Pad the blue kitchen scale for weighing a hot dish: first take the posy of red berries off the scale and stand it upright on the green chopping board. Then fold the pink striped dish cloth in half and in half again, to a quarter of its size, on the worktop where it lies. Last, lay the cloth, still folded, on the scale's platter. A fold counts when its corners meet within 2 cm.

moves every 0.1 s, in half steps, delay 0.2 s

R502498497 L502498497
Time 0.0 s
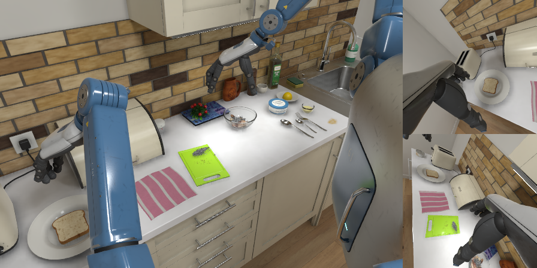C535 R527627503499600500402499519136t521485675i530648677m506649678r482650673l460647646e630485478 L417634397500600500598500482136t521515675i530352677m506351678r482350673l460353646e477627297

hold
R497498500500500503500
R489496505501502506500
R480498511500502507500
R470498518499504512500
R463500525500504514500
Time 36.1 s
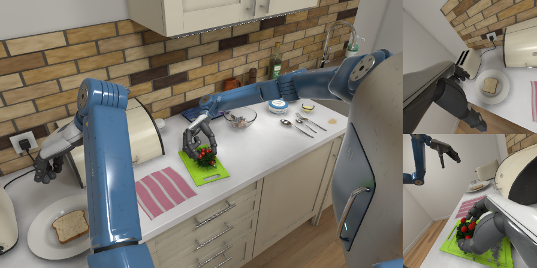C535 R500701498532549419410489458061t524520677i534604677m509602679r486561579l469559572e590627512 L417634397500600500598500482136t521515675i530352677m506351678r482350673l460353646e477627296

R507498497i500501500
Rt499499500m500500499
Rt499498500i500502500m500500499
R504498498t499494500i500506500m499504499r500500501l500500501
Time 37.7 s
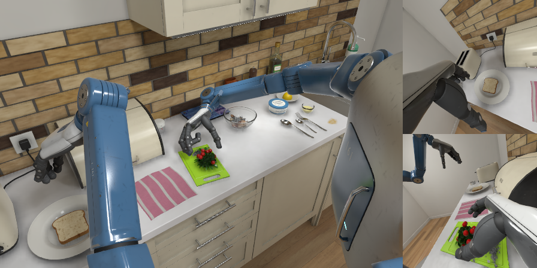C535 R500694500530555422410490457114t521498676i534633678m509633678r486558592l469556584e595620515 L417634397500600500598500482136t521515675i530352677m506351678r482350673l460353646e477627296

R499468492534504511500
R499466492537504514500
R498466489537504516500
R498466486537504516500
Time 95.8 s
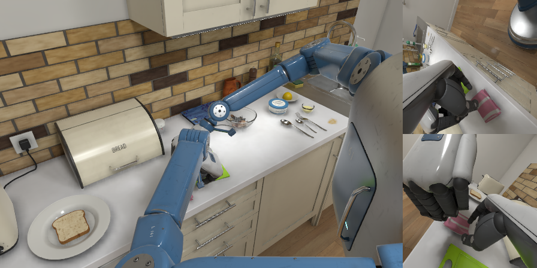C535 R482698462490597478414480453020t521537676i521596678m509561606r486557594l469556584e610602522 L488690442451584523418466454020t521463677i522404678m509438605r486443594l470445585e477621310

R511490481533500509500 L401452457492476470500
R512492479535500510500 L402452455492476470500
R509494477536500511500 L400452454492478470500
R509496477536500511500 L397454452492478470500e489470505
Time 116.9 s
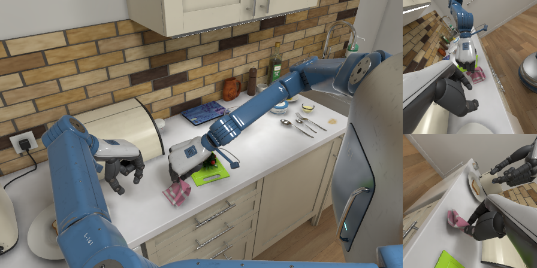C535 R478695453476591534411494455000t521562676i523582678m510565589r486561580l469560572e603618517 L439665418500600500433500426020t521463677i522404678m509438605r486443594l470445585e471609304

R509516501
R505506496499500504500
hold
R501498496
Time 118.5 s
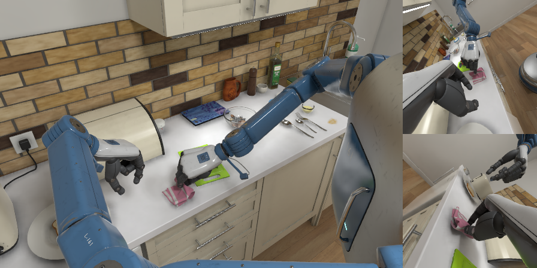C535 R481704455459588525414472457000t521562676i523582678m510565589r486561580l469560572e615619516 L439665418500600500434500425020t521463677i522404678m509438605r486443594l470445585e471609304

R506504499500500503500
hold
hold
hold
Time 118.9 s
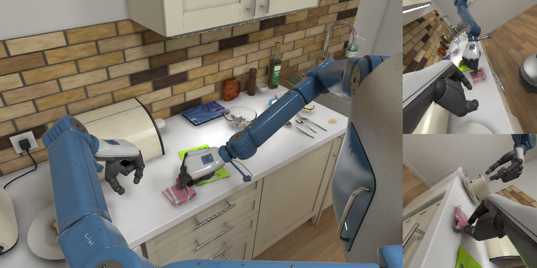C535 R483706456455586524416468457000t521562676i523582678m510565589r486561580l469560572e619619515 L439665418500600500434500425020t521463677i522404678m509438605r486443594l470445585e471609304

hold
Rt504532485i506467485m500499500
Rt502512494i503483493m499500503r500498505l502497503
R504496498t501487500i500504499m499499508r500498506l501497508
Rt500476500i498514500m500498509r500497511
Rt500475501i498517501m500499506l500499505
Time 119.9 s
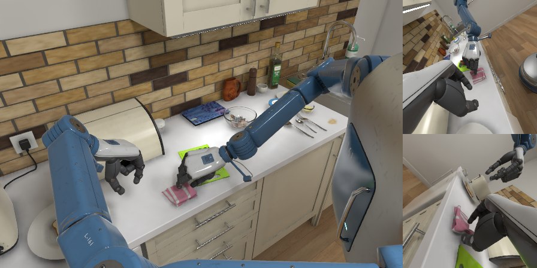C535 R483706456456586524415469457022t521536676i521596678m509563600r486557593l469556581e620619515 L439665418500600500434500425020t521463677i522404678m509438605r486443594l470445585e471609304

R504496498m499500503
Rl501500501
Rm500500502
R509494501m500500502
R520488507
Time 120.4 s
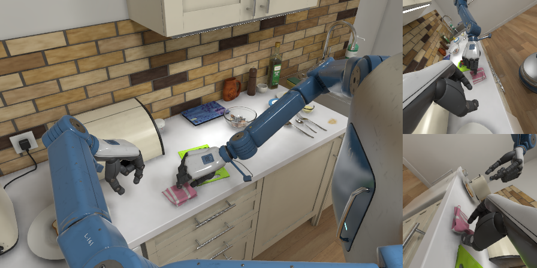C535 R483706456456586524415469457020t522538676i522596678m509562604r486557594l469556584e620619515 L439665418500600500434500425020t521463677i522404678m509438605r486443594l470445585e471609304

R529480511501500498500
R530476506503500495500
R520472502505500489500
R513466492511500481500
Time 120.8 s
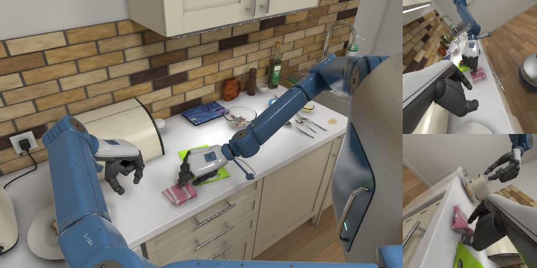C535 R486704458456586524415469457020t522538676i522596678m509562605r486557594l470556585e622615517 L439665418500600500434500425020t521463677i522404678m509438605r486443594l470445585e471609304

R507462490513500475500
R505468486512500476500
R505478489509500484500
hold
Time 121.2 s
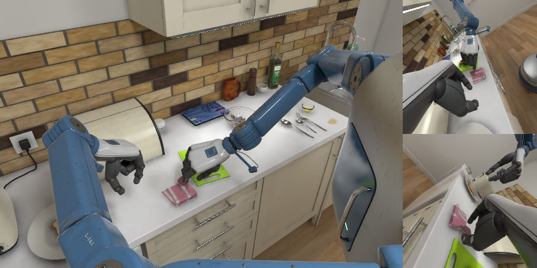C535 R490698458466589530413481455020t521538676i522596678m509562605r486557594l470556585e618608519 L439665418500600500434500425020t521463677i522404678m509438605r486443594l470445585e471609304

R505494496
hold
hold
R491500499495496507500
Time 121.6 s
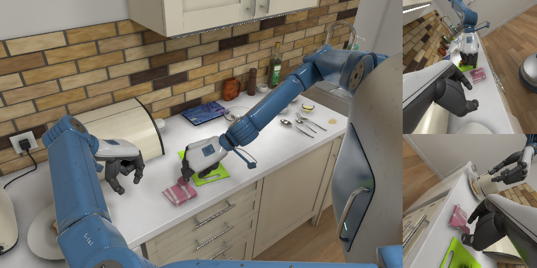C535 R491696457472590533412489455020t521538676i522596678m509562605r486557594l470556585e615608520 L439665418500600500434500425020t521463677i522404678m509438605r486443594l470445585e471609304

R481504499492490511500t500504500i500496500
R476510500491486516500
R477514501491484516500t500499500i500499500
R484520501494490513500t500508498i500492498m500500498r500500498l500500499
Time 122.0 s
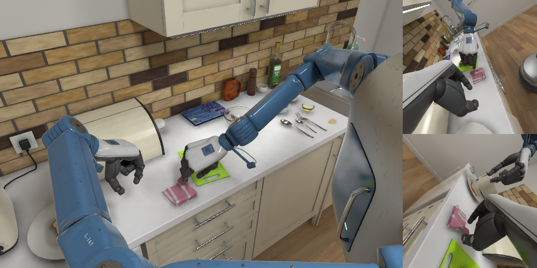C535 R488696457468590530413485452018t522539676i522595678m509562605r486557594l470556585e616608520 L439665418500600500434500425020t521463677i522404678m509438605r486443594l470445585e471609304

R490524500495496507500t499500500i500499500m500501500r500501500l500499500
R495530497t500504499i500495499m500500499
R498530496t501515496i502485496m500500497r500501497l501501497
R500530497t500499500i499501500m500500501r500499500l501500500
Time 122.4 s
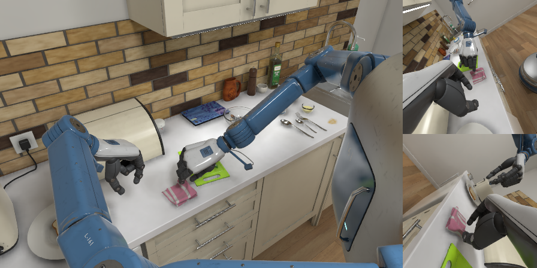C535 R484700457459588523418476448010t521544675i522589677m509562604r486557593l470556584e617610519 L439665418500600500434500425020t521463677i522404678m509438605r486443594l470445585e471609304

R501526498t501505499i501495499m500500499r500500499l500500499e492520494
R501518498t499490503i498510503m500500503r500500502l500500502
hold
hold
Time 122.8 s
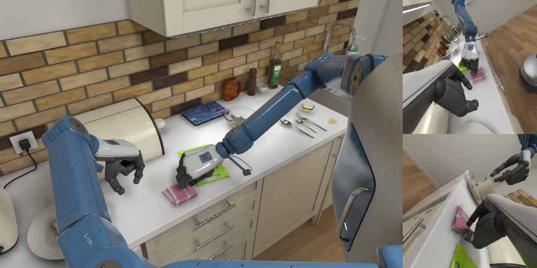C535 R483707457459588523418476448004t522548674i523584676m509562604r486557592l470555583e617615517 L439665418500600500434500425020t521463677i522404678m509438605r486443594l470445585e471609304

Rt500497501
Rt501498501
Rt501498501
Rt501503500i501496500
R500500497t501505500i501495500
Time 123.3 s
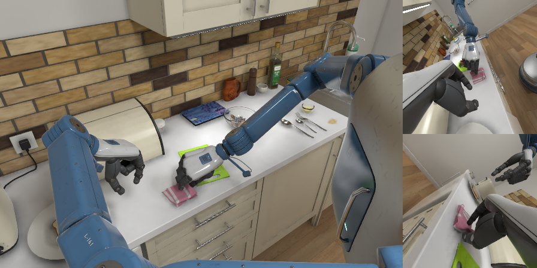C535 R483708457459588523418475448012t521543677i522590678m509562606r486557594l470556585e616615517 L439665418500600500434500425020t521463677i522404678m509438605r486443594l470445585e471609304

R498500496t501506500i501494500
R497502493t500505500i500495500
R497502493t500504500i500495500
Rt500504500i500494500
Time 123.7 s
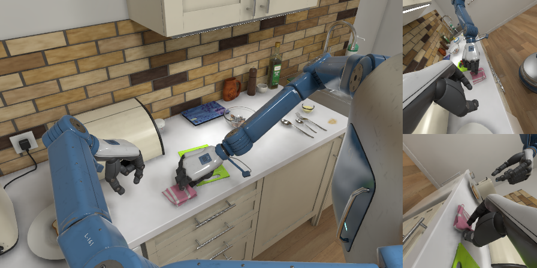C535 R483708456459588523418476447003t521549677i523585678m509562606r486557594l470556585e616616517 L439665418500600500434500425020t521463677i522404678m509438605r486443594l470445585e471609304

R498500496t501504500i500494500
R496502495t501504500i501494500
Rt501504500i501494499
Rt501504500i501493499
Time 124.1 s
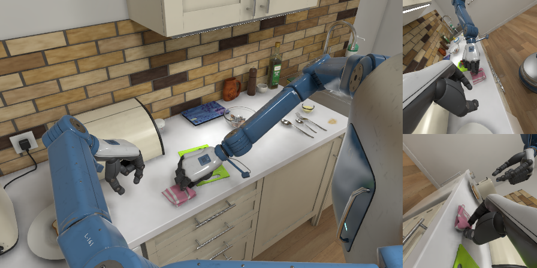C535 R482708456459588523418476447000t520554676i523578679m509562606r486557594l470556585e616617517 L439665418500600500434500425020t521463677i522404678m509438605r486443594l470445585e471609304

Rt502505500
Rt502504500i500497500
Rt503516495i503483494m500500498r500500498l500500498
Rt505530488i506468487m500499495r500500496l501500496
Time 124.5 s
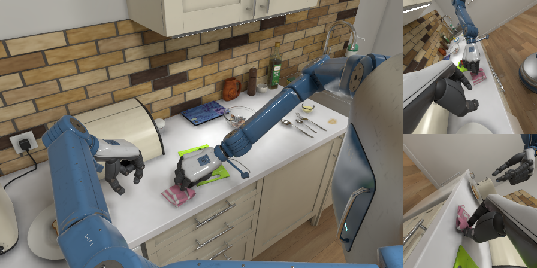C535 R482708455459588523418476447000t519555677i523576679m509562606r486557594l470556585e615617516 L439665418500600500434500425020t521463677i522404678m509438605r486443594l470445585e471609304

Rt506542481i508458479r500500496
Rm500500495r500500496l501501496
Rm500500495r500500496l501501496
Rm500500496r500500496
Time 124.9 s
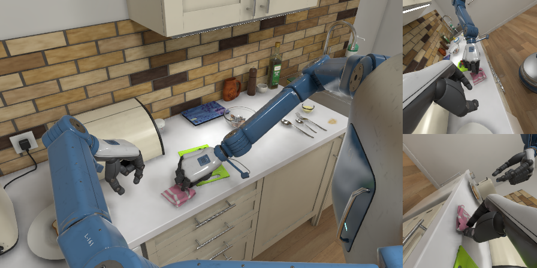C535 R482708455459588523418476447000t519555677i524574679m509561601r486557590l470556581e615617516 L439665418500600500434500425020t521463677i522404678m509438605r486443594l470445585e471609304

Rm500500496r499501496l500501497
R501498498m500500496r499501496l500501497
R500486497m500500496r500501496l500501497
R497472498t506542481m500501496r500501497l500501497
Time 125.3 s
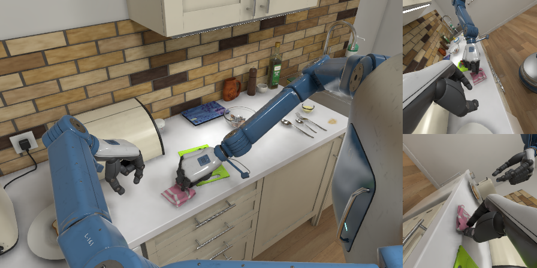C535 R482708455459588523418476447000t520556677i524574679m509562595r486558584l470557576e615617516 L439665418500600500434500425020t521463677i522404678m509438605r486443594l470445585e471609304

R493462495504500498500t506540483i507462481m500501497r500502497
R493458493506500492500t505533487i505469486m500501497l500501498
R488454489510502485500t504525491i504476490m500501497r499502498l500501498
R486452488513502482500t504527490i504473489m500502498
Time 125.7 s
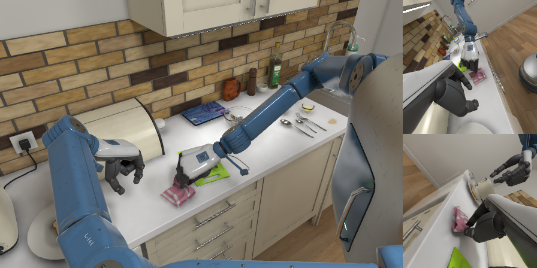C535 R480704455460588524418477447000t520556677i524574679m509562590r486559580l469559573e614615517 L439665418500600500434500425020t521463677i522404678m509438605r486443594l470445585e471609304

R488458486513502482500t505531488i506469487r499502499
R491464489511502484500t505535486i506465484l500500501
R496478492t506539483i507462482m500500501
R499490494t507542481i508459479
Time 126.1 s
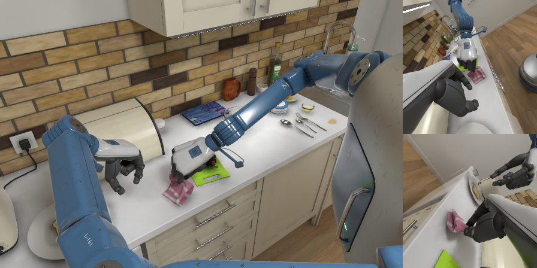C535 R478696454470590532416491447000t519556677i523574679m509564588r485561579l469560571e606613518 L439665418500600500434500425020t521463677i522404678m509438605r486443594l470445585e471609304

hold
R501496498500500500500t506536485i507465484l501500500
Rt505529489i505472488m500500499l501500499
Rt504522493i504479492
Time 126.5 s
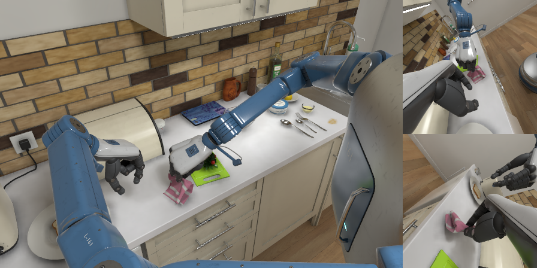C535 R478694453473590533415495447000t520556677i524574679m509564589r485562579l468560572e603614518 L439665418500600500434500425020t521463677i522404678m509438605r486443594l470445585e471609304

Ri504479492l501500500
hold
Rm500500501
hold
hold
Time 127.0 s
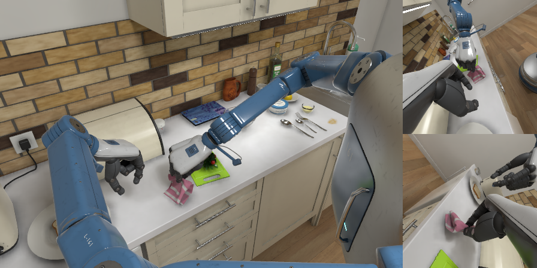C535 R478694453473590533415495447000t521556678i526575679m509564589r485562579l468560571e603614518 L439665418500600500434500425020t521463677i522404678m509438605r486443594l470445585e471609304

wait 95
R502490497501500498500
R502482497502500497500
R501476496503500495500t503523492i502476491l501500501
R501478496t502522492i501478491
R502486497502500497500
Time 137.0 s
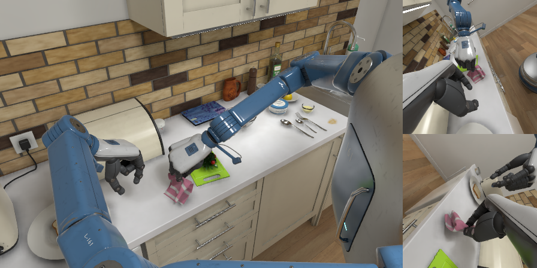C535 R478692453475590534415496447000t521556678i526575679m509564589r485562579l468560571e603613518 L439665418500600500434500425020t521463677i522404678m509438605r486443594l470445585e471609304

hold
Rt504521493
Ri504477492
hold
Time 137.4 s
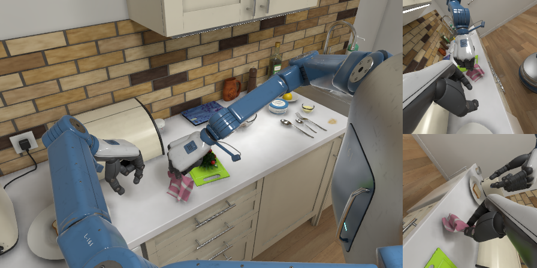C535 R478690453476590535415499447000t519557677i523576679m509564589r485562579l469560572e602613518 L439665418500600500434500425020t521463677i522404678m509438605r486443594l470445585e471609304

hold
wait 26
R500482497
R498468499500500497500
R498460499t504523492i504476491
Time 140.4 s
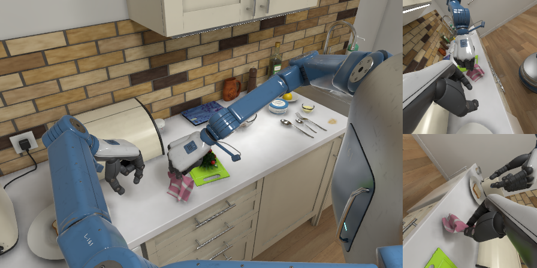C535 R478690453476591535415499447000t519556677i523575679m509564589r485562579l469560572e602613518 L439665418500600500434500425020t521463677i522404678m509438605r486443594l470445585e471609304

R500464500500500497500t504522493i504478492
R501476498500500497500
hold
hold
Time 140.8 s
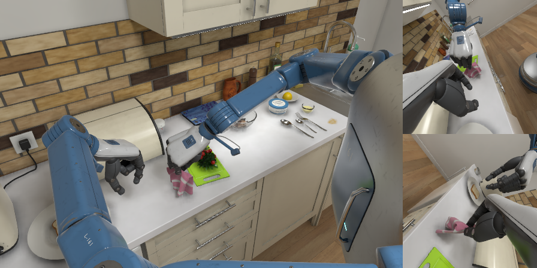C535 R478684454478591535415500447000t519556678i523574679m509564589r485562579l469560572e601610519 L439665418500600500434500425020t521463677i522404678m509438605r486443594l470445585e471609304

hold
hold
hold
hold
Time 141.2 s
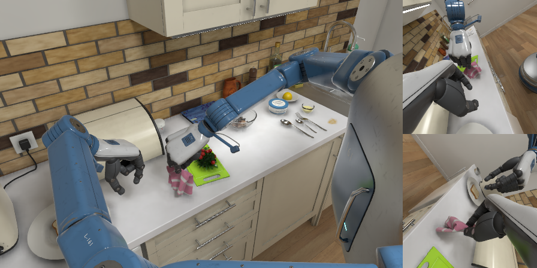C535 R478683454479591535415500447000t520556678i524575679m509564589r485562579l469560572e600610519 L439665418500600500434500425020t521463677i522404678m509438605r486443594l470445585e471609304

hold
hold
hold
hold
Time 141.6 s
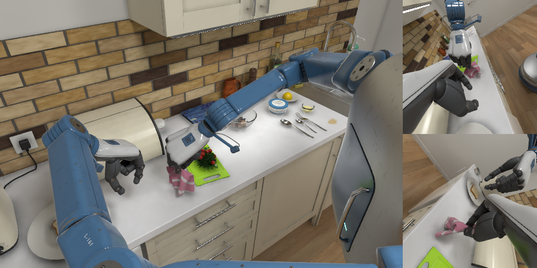C535 R478683454479591535415500447000t520556678i524575679m509564589r485562579l469560572e600610519 L439665418500600500434500425020t521463677i522404678m509438605r486443594l470445585e471609304

hold
hold
hold
hold
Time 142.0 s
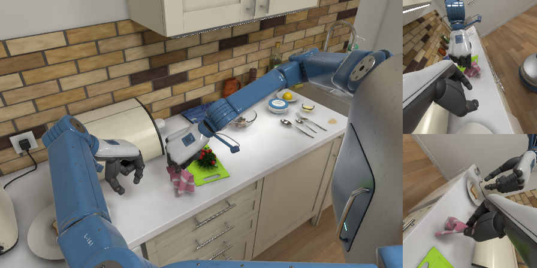C535 R478683454479591535415500447000t520556678i524575679m509564589r485562579l469560572e600610519 L439665418500600500434500425020t521463677i522404678m509438605r486443594l470445585e471609304

hold
hold
hold
hold
